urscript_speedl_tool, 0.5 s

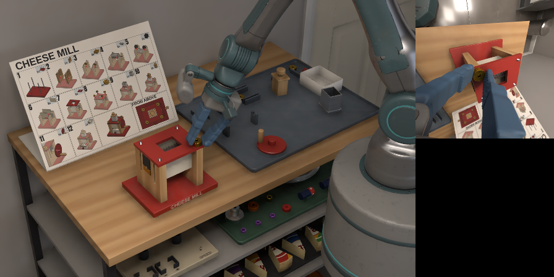R -28 1005 1376, -42 90 -9, -88 -43 -19, 23. Base. Camera 1165, 0 59 81, 100 -1 0

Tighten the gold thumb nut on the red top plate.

speedl(in_tool([0.000, 0.000, 0.000, 0.00, 0.00, 0.03]), a=5)
rq_move(255)
set_base([0.000, 0.000, 0.000])
